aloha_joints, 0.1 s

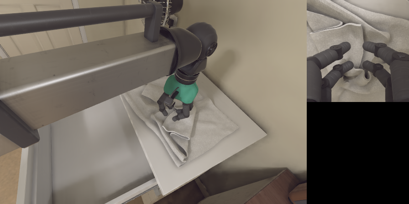R joints 78 182 187 0 -90 -110, 222 -831 233, 0 0 -100, 85 53 0, 18, tips 18 -19 147, 18 16 146, -18 15 146, -18 -16 146. Torso joints 840. Camera 13 -608 602, 55 -37 -75, -43 -89 12
[1.365, 0.182, 0.187, -0.003, -1.575, -1.929, 0.14, 0.018, -0.019, 0.147, 0.018, 0.016, 0.146, -0.018, 0.015, 0.146, -0.018, -0.016, 0.146, 0.840]

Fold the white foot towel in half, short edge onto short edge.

[1.365, 0.182, 0.187, -0.003, -1.575, -1.928, 0.35, 0.018, -0.030, 0.147, 0.018, 0.029, 0.147, -0.018, 0.029, 0.147, -0.018, -0.029, 0.147, 0.840]
